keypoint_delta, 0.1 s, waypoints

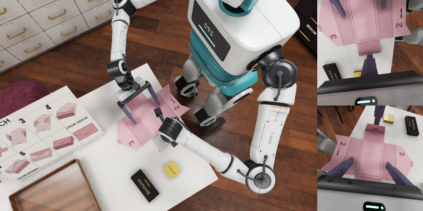R -89 935 259, 37 81 -45, -78 0 -63, 128. L 14 907 124, -1 100 0, 79 0 61, 0. Base. Camera 1793, -3 95 30, 100 3 0

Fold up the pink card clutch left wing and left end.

R501506499504499504496501499 L498513502487498525480498520 B500500500
